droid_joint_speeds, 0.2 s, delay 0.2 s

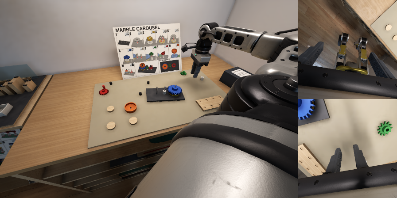R joints 88 100 -91 83 -89 88 -65, 288 -620 886, 0 1 -100, 75 -66 -1, 29. L joints 120 40 -80 113 124 -106 81, 317 128 1114, 0 0 -100, 0 -100 0, 110. Torso joints 354. Base. Head -46 46. Camera 96 -58 1229, 49 -50 -72, -72 -70 0

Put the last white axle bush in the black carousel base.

[-0.06, -0.22, -0.07, -0.90, 0.13, -0.08, -0.69, 0.74, 0.00, 0.00, 0.00, 0.00, 0.00, 0.00, 0.00, 0.00, -0.002, 0.000, 0.000, 0.00, 0.00, 0.00]
